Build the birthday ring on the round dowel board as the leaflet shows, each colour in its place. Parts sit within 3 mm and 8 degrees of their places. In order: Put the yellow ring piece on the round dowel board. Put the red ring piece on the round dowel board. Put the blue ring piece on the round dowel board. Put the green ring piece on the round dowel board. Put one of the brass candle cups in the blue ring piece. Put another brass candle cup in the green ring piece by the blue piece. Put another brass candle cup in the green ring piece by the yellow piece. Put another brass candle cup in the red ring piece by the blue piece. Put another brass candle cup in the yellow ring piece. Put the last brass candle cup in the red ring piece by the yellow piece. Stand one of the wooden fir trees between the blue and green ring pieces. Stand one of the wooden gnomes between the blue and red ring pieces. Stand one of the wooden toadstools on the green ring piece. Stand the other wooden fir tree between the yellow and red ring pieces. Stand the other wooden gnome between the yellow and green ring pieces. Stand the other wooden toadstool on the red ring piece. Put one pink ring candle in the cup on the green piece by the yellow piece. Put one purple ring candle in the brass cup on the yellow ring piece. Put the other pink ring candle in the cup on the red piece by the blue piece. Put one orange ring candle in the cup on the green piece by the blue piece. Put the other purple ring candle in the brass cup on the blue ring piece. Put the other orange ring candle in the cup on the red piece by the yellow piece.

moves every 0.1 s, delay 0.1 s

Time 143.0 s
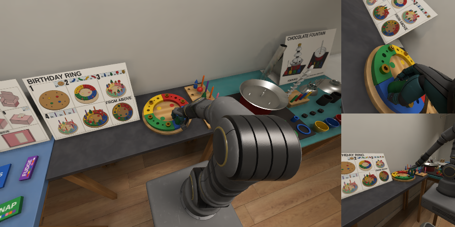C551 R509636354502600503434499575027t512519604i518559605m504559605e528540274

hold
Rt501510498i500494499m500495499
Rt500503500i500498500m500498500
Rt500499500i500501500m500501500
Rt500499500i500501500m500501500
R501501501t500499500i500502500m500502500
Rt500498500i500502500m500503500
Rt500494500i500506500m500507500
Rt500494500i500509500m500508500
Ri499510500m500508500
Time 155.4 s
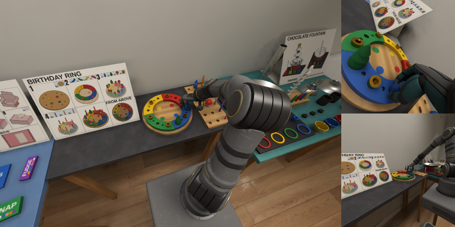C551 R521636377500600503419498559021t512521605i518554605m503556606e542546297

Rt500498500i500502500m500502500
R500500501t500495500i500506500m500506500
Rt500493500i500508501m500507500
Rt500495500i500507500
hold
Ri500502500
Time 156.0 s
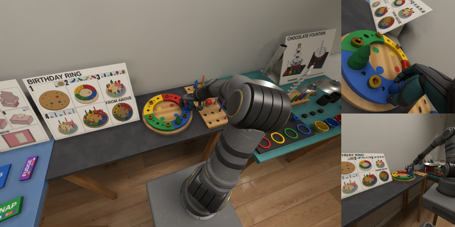C551 R521636377500600503419498559036t512515605i518562605m503564606e542546297

hold
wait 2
R500495500
R500488499
R500479500
R500472500
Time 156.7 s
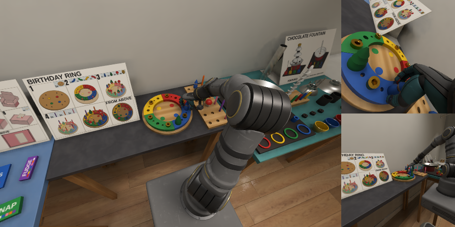C551 R521634377500600503419498559038t512514605i518565605m503565606e541546296

R501466501
R502465501500502500500t501499500i500501500
R506472502500508501500
R509482504500514501500m501501500
R512491505499519501500t500499500
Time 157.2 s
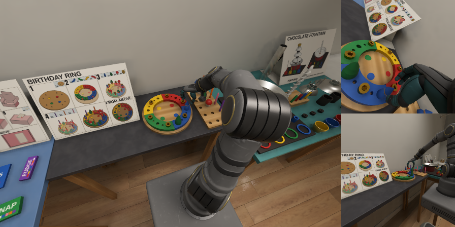C551 R522621377500600503422498563039t513514605i518565605m503565606e536543291

R514496506499522500500t500499500i500501500m500502500
R514499506500523500500
R513500506500523500500t500499500i500501500
R513500506500522500500t500499500
R513499507500522500500t500499500i500501500
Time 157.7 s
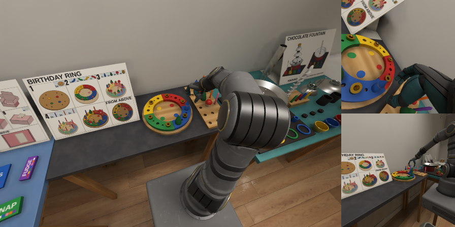C551 R528619379500600502446498584041t513513605i518566605m503567606e533542287

R514500506500523500500t500499500
R514500506500523500500t500498500i500502500m500501500
R513500505499523500500i500501500
R513500505499522500500i500501500m500502500
R513500505499523500500
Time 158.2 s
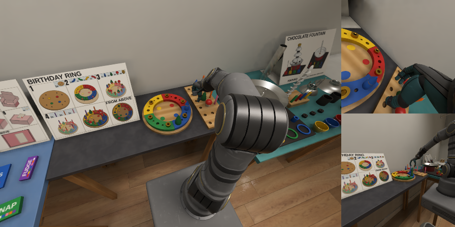C551 R534619382500600501477499597044t513511605i518568605m503567606e531541285

R513500506500523500500t500499500i500501500
R513500506500523500500
R514501506500523500500t500499500i500502500
R514501506500523501500t500499500i500501500
R515501507500523500500t500499500i500501500m500501500
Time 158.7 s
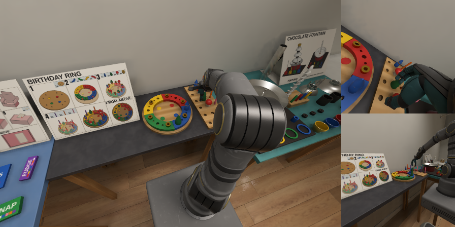C551 R540619384501600501511499599046t513510605i518569605m503569606e531542286

R517502507500522500500t500499500
R521505508500521500500
R525512509500516500500
R527519510500511500500
R523526509
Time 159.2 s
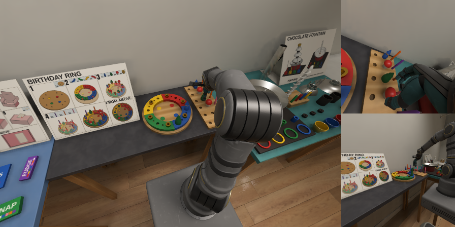C551 R548622387500600500539500592048t513509605i518569605m503569606e532542290

R517529506
R510527503
R505524501
R502519500
R501514500
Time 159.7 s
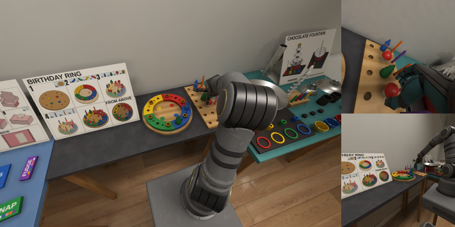C551 R554633389500600500542500591048t512509605i518569605m503569606e536545297

R500509500
hold
hold
Rt500503500i500497500m500497500
Rt500505500i500495500m500494500
Rt500505500i500495500
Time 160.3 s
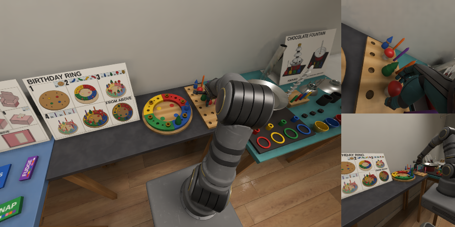C551 R554636389500600500542500591047t513509605i518569605m503569606e536546299

Rt500505500i500495500m500494500
Rt500504500i500495500m500494500
Rt500504500i500495500m500494500
Rt500499500i500495500m500499499
Ri500495500
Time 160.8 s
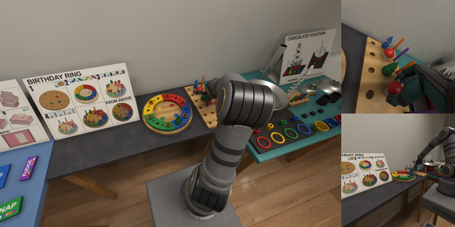C551 R554636389500600500542500591033t513515605i518561605m503561606e536546299

Rt500504499i500498499m500497499
Rt501511498i500497499m500495499
hold
Rt501510498i499496499
Rt500510499i499495499
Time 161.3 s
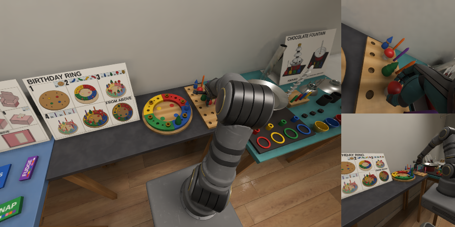C551 R554636389500600500542500591031t513516604i518559605m503559605e536546299

Rm501496499
hold
hold
R500496501
R500492501
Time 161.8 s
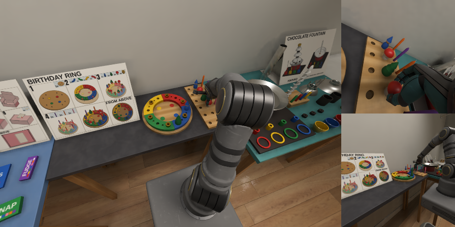C551 R554636389500600500542500591030t513516605i517559605m503559605e536546299

R501488501
R501487500t500509498i500494499m500494499
R500483500
R497479499
R491476497
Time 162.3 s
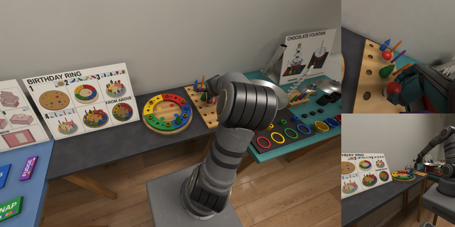C551 R554632389500600500542500591028t513518604i517558605m504558606e536545297

R482476495
R470478495500497500500
R461482497500493500500
R455488502500487500500
R453494507499482500500
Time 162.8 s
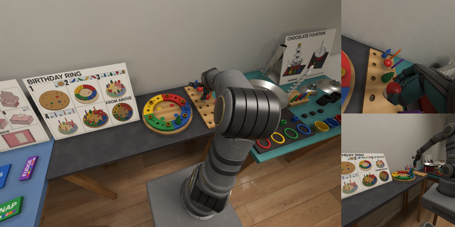C551 R545622387500600501539499592027t513517604i518557605m503558606e532543291

R452497510499478500500
R451499508500477500500
R448500500500478501500
R445501489500479501500t501511498m500494498
R447501475500481500500
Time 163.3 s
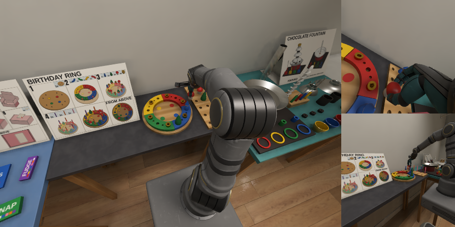C551 R524620389501600500510500599027t513518604i518557605m503558606e531543291

R452500464501484500500
R456500457501487500500
R459499454500488500500t500513498i500494499
R459500455500488500500t500514497i500493498m500493497e483499461
R461500456499489500500
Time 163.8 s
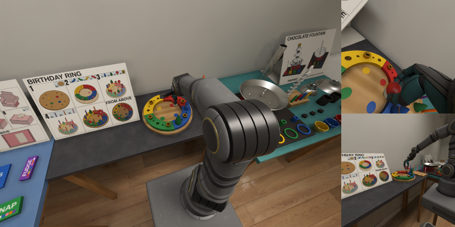C551 R505621377501600502488499599027t513518604i518557605m503558606e525541279

R463500460499490500500
R466500464499491500500
R471502470500492500500
R477505476500493500500
R484510484500495500500t501512497i499496499
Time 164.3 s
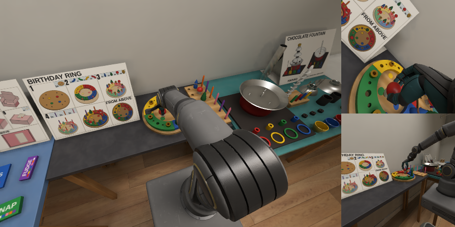C551 R488621358501600502472499596026t512518604i518556605m502558605e521541265

R489514490t501509498i500497500m501494498
R494515496
R498513499499499500500
R500508501t500509498
hold
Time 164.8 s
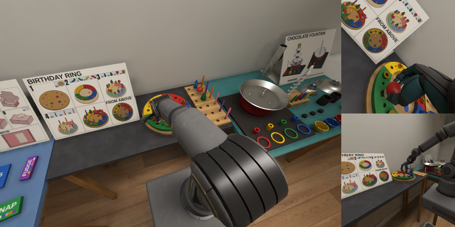C551 R483626353501600502468499595027t513518604i518557605m503558605e520542265

hold
R500500500
hold
R500500500500500501500
R500499501499500503500
R501499502497500505500
R501499502496500506500
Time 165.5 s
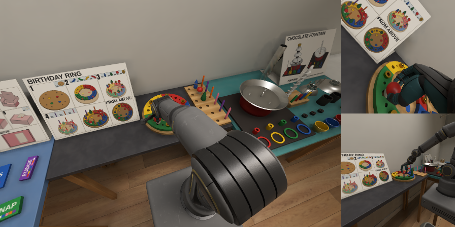C551 R483627353500600501467499594027t513518604i519557605m503558605e521541266

R501500502495500506500
hold
hold
hold
R500500501
